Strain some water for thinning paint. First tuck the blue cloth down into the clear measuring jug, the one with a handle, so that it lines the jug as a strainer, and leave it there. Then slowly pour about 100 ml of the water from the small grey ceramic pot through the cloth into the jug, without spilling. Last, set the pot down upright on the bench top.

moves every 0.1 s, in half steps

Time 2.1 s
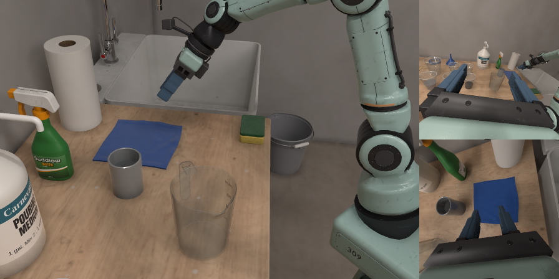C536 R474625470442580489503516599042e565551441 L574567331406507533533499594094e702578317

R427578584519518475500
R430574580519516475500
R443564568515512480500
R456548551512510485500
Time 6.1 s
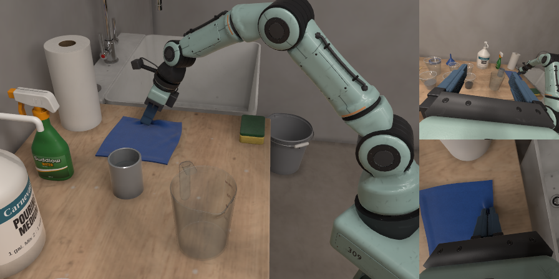C536 R459659491457590507516500599006e539572450 L574567330406507533533499594094e702578317

R508458497501492497500
R515430487504484499500
R525412473507472502500
R535408461509460501500
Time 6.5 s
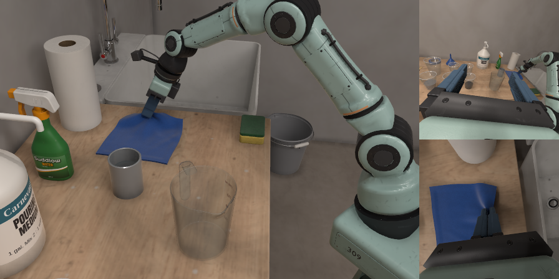C536 R460651489458590505509499600005e543568449 L574567331406507533533499594094e702578317

R542410454511452503500
R546410449511450503500
R549412444511448503500
R552414440511448501500
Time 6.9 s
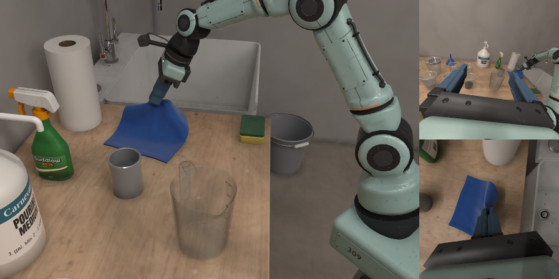C536 R467637482456590499483492598005e553558445 L574567331406507533533499594094e702578317

R558416434511448501500
R564420426509448501500
R571426415509450501500
R578432406509452501500
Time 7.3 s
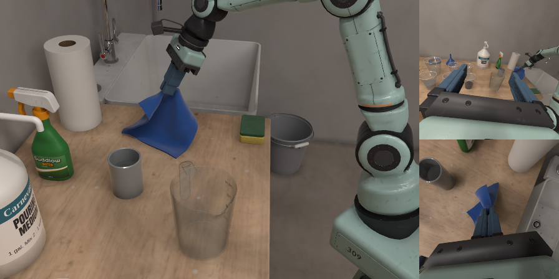C536 R477624471456589492456486589005e566551440 L574567331406507533533499594094e702578317

R581442401509456501500e599464454
R584448398509458501500
R586454397509462501500
R585456396509462501500
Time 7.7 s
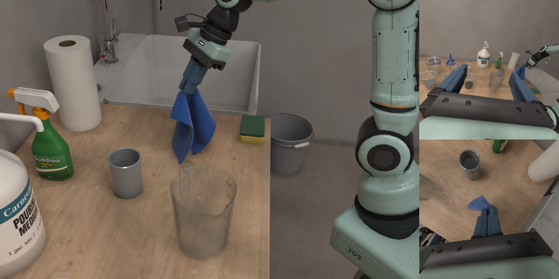C536 R488616457457589487439482577005e582546433 L574567331406507533533499594094e702578317

R585458396506462500500
R585458396506462500500
R585458396506462500500
R585458396509464501500
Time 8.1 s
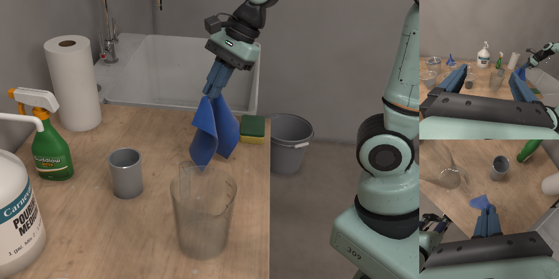C536 R504608439460590482423478560005e598544428 L574567331406507533533499594094e702578317

R585458396509464501500
R585458396507464502500
R586456397506462500500
R585458396506462500500
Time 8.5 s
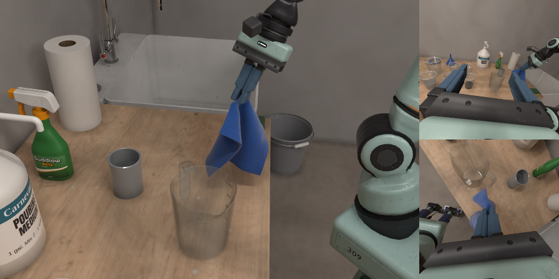C536 R517601423463590478413474543005e614547424 L574567331406507533533499594094e702578317

R581460395508462499500
R575464391509460501500
R565470385509458501500
R555476380509454501500
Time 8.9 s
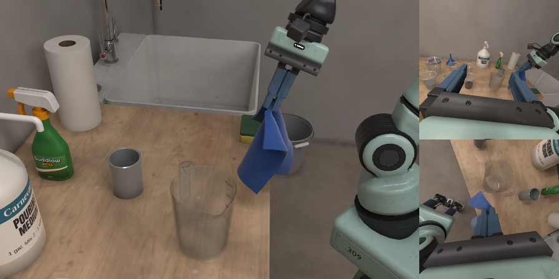C536 R530595406467591476407472522005e624550424 L574567331406507533533499594094e702578317

R541484383509454501500
R530490393509458501500
R518496414506466500500
R511498439504476501500
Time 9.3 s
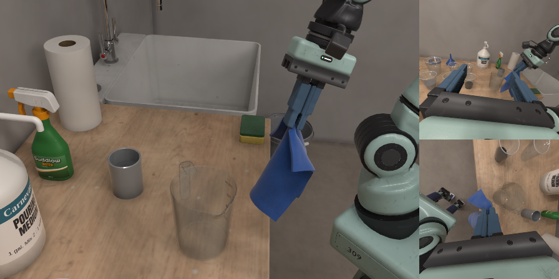C536 R536593389472592473404471499005e623550425 L574567331406507533533499594094e702578317

R506500466500486500500
R503500484
hold
hold
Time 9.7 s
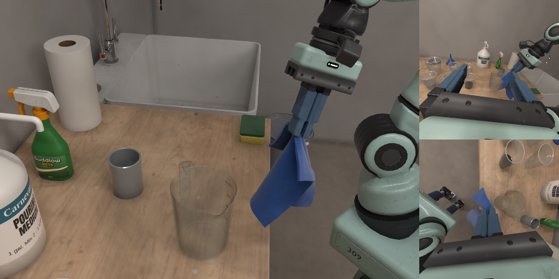C536 R537593384474592472405471493005e622549425 L574567331406507533533499594094e702578317

hold
hold
hold
hold
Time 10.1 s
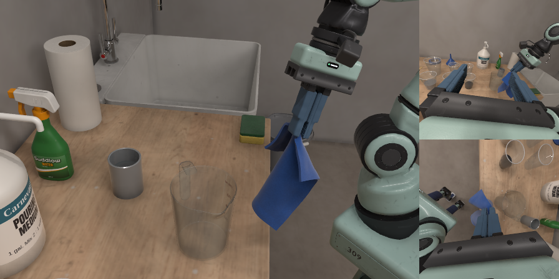C536 R537593384474592472405471493005e622549425 L574567331406507533533499594094e702578317

hold
hold
hold
hold
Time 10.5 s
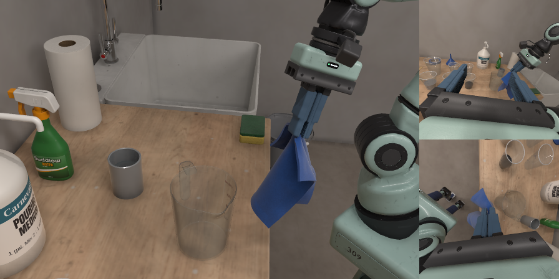C536 R536593384474592472405471493005e622549425 L574567331406507533533499594094e702578317

R491504499
R480512498
R460524499
R441534499
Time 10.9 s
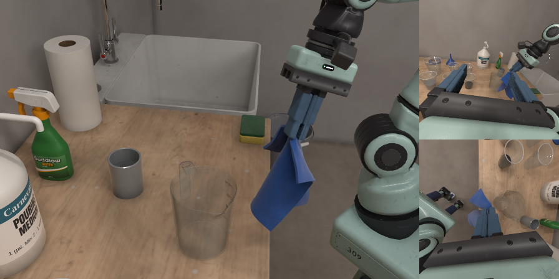C536 R534595384474592472405471493005e620549425 L574567331406507533533499594094e702578317

R427542497
R418542496
R416536494
R413530493
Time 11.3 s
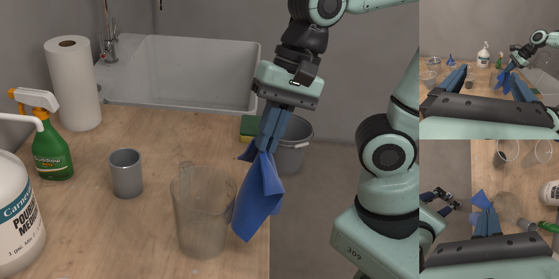C536 R524600384474592472405471493005e608545424 L574567331406507533533499594094e702578317

R413522493
R413516491
R415512491
R415510491
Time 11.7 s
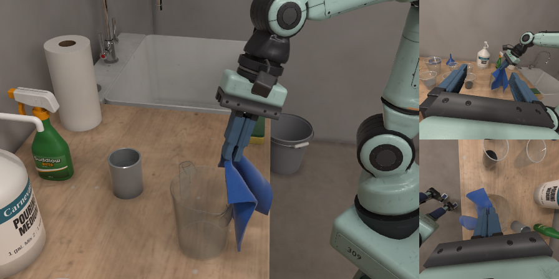C536 R508604382474592472405471493005e594544424 L574567331406507533533499595094e702578317

R415508491
R417508492
R422514492
R430522492
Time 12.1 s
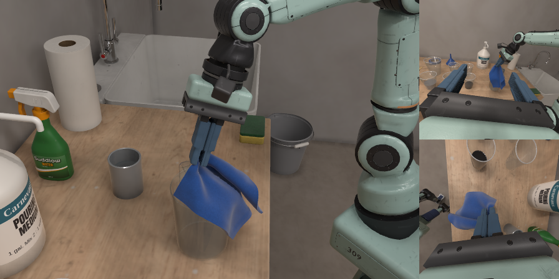C536 R495606380474592472405471493005e579545427 L574567331406507533533499594094e702578317

R441530492
R451536493
R463542496
R472544497
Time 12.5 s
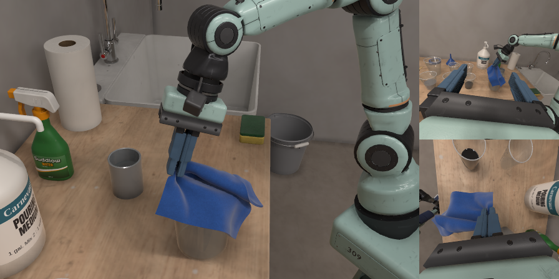C536 R487611379474592472405471493005e568548430 L574567331406507533533499594094e702578317

R480546498
R489546497
R494544500
R496536499
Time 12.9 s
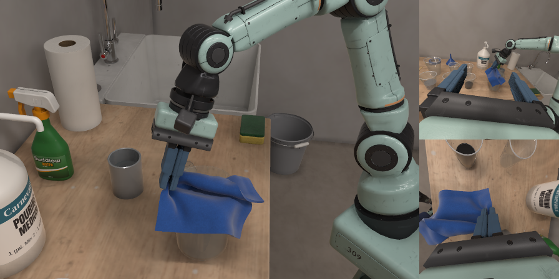C536 R484617379474592472405471493005e563550432 L574567331406507533533499594094e702578317

R498524501
hold
hold
hold
